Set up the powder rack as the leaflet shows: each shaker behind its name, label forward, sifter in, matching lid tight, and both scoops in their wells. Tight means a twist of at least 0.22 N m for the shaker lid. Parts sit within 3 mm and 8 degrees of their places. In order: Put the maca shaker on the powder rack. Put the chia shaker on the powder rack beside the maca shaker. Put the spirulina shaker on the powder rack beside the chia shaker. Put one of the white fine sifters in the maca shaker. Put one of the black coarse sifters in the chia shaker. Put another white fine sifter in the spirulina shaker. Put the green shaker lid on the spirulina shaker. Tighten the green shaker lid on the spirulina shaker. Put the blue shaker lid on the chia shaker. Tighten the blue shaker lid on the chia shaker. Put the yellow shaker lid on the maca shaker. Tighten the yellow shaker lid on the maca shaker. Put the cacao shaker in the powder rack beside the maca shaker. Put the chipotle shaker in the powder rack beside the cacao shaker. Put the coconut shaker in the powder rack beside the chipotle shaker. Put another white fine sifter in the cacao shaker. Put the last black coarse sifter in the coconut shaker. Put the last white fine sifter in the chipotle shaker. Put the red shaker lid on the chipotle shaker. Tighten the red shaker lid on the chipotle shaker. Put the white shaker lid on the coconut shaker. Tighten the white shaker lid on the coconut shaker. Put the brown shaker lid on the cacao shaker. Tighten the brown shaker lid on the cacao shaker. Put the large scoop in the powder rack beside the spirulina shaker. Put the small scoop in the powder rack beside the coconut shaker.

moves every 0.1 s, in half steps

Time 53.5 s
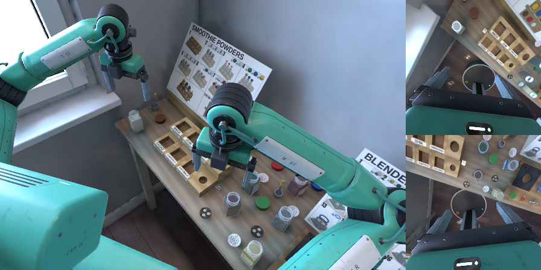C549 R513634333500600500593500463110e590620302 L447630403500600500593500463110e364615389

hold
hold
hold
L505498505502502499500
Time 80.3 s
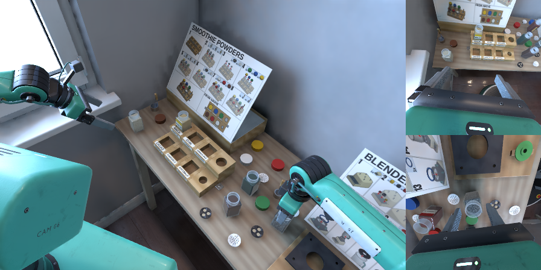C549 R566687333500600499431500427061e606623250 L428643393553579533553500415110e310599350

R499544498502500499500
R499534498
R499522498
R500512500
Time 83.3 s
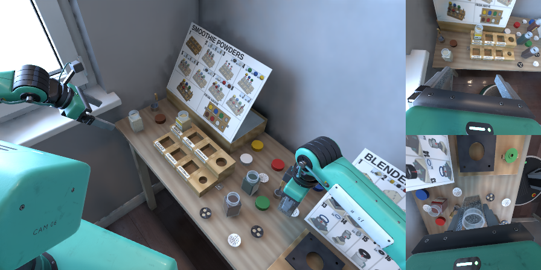C549 R564667335500600500434500425046e607618252 L428643392553579533553500415110e309598350

R452462551499472498500
R443484562500466500500e487494591
R440494567500464500500 Le502502501
R440496565502466499500e477498594
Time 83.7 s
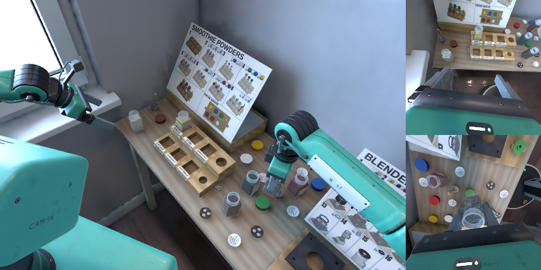C549 R552662348500600500455500411046e604617272 L428643393553579533553500415110e310597350

R441496563502466499500
R442490565502464499500
R439498563500464500500
R439500563500464500500
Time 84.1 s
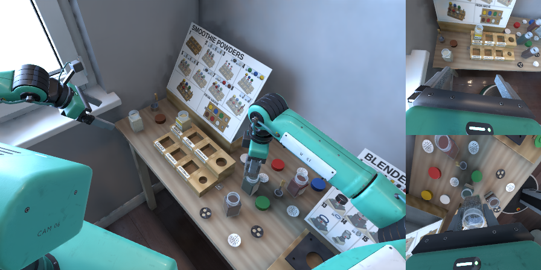C549 R539662363501600500480500402046e597617291 L428643393553579533553500415110e309599350

R440498565501464502500
R443498562502466501500
R443498562502466499500
R443496562502464499500
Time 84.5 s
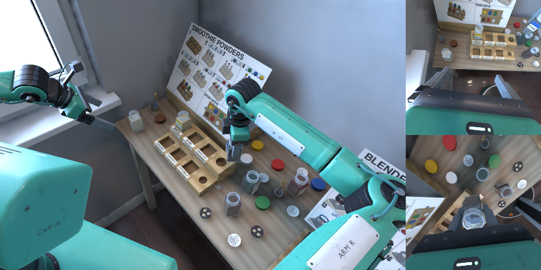C549 R526662377500600500507500400046e586617308 L428643393553579533553500415110e309599350

R443494562500464500500
R443494564500464500500
R443496564502466499500e437490562
R443498564502466501500
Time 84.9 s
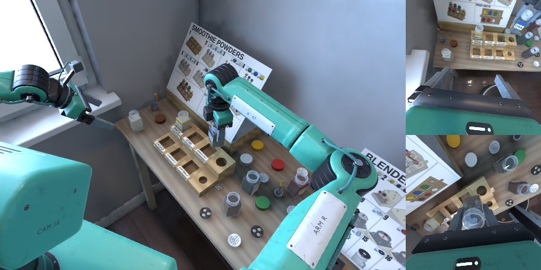C549 R513662392501600499534499406046e573616322 L428643393553579533553500415110e309599350

R441496563502464501500
R444502560502466499500
R453516553502470499500
R461534545502474499500
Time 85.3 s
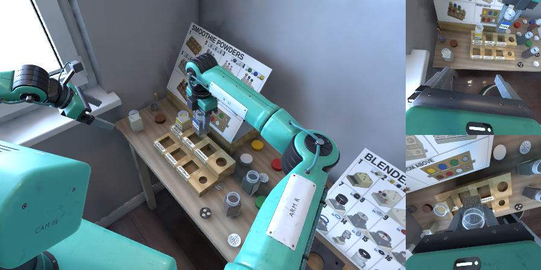C549 R502662405501600500555499416046e558615333 L428643393553579533553500415110e309598350

R477546527502484499500
R489548512
R499544502501498502500
R500534500
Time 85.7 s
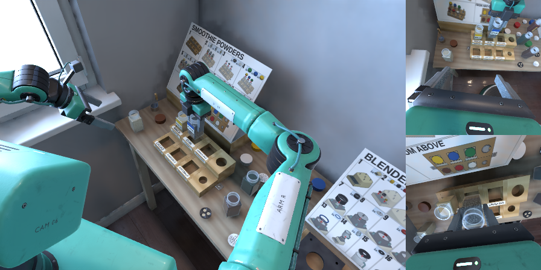C549 R497674410500600500563500423046e553620336 L428643393553579533553500415110e310598350

R501522498
R499512498
hold
R501498498
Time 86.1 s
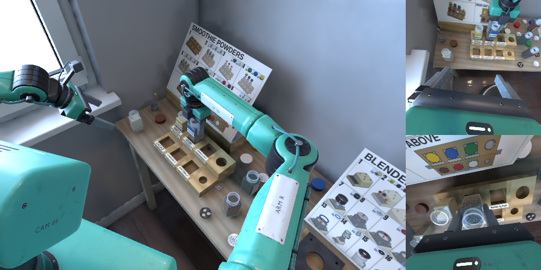C549 R497678411500600500563500423046e553622336 L428643393553579533553500415110e309598350

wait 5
R503496497
hold
hold
hold
hold
R499500498
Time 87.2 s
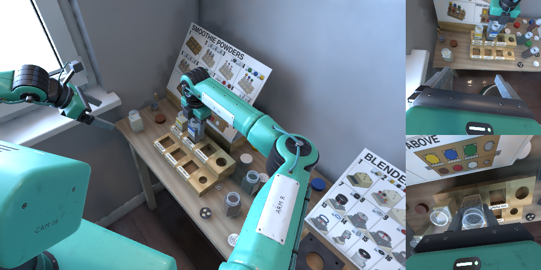C549 R497678411500600500563500423046e553622336 L428643393553579533553500415110e309598350

R499502496500502500500
R499506496
R501506496
R501508498
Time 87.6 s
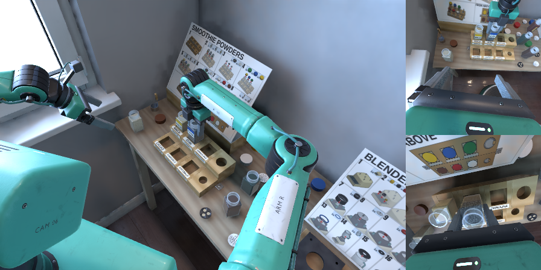C549 R497679411500600500563500422046e553623336 L428643393553579533553500415110e309598350

R501508498
R501510498
R499506496
R499506496
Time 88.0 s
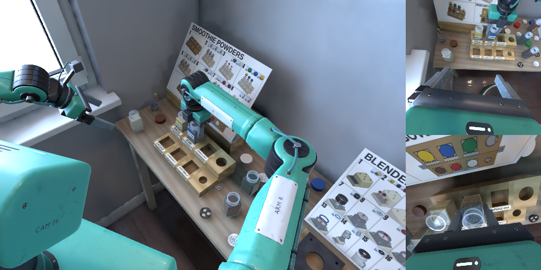C549 R497682411500600500563500422046e553624336 L428643393553579533553500415110e309598350

R501506498
R501506498
R501506498
R501506498
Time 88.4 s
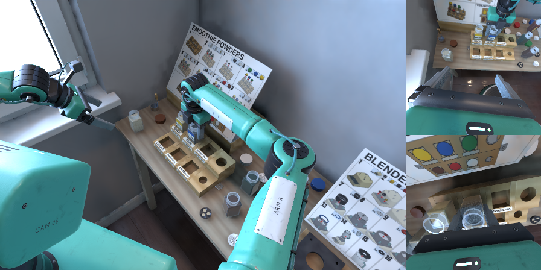C549 R497684411500600500563500422046e552625336 L428643393553579533553500415110e309598350

R501506498
R501506498
R501506498
R501508498
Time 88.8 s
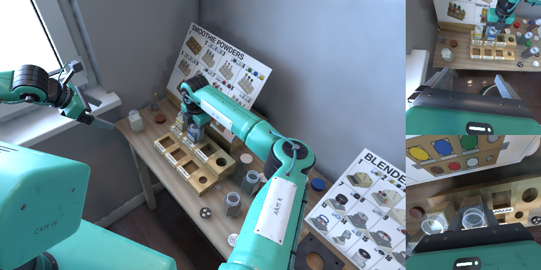C549 R497685411500600500563500422046e552626336 L428643393553578533553500415110e309598350

R501498498
hold
hold
hold
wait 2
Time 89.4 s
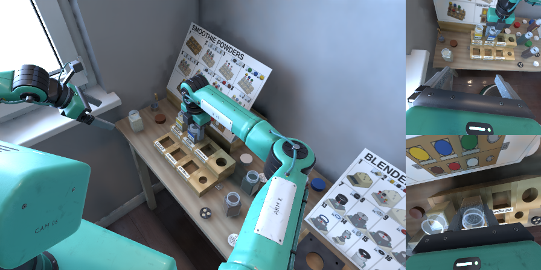C549 R497685411500600500563500422046e552626336 L428643393553579533553500415110e309598350

R501498498500500500514
R501498498500500500513
hold
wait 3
R501492498
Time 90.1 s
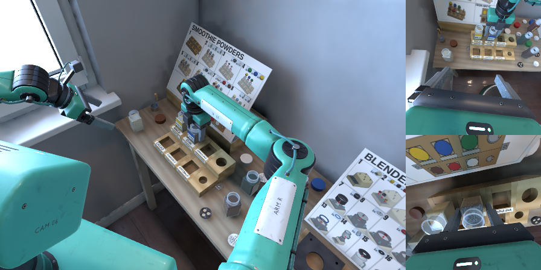C549 R497685411500600500563500422059e552626336 L428643393553579533553500415110e309598350

R499482498
R499468498
R499454498
R503438495500502500500
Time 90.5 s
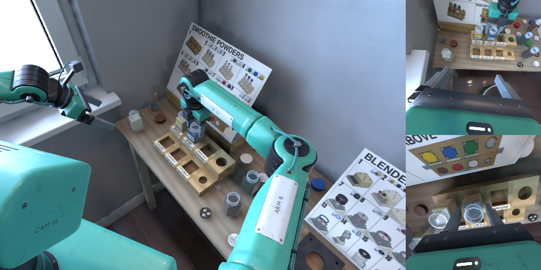C549 R497678411500600500563500422059e552623336 L428643393553579533553500415110e309598350

R506430492500506500500
R513444486500518500500
R519464480500530500500
R524482476500534500500
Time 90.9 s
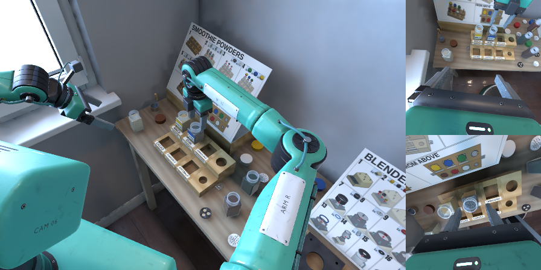C549 R499667408500600500552500414059e556617334 L428643393553578533553500415110e309598350

R525492478500536500500
R523498479500536500500
R523500477500536500500
R524500476500538500500
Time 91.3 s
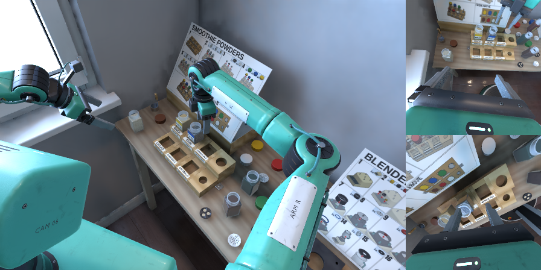C549 R504666404501600500526500403059e562617331 L428643393553579533553500415110e309598350

R522500475500536500500
R522500475500536500500
R523500477500536500500
R523500477500536500500
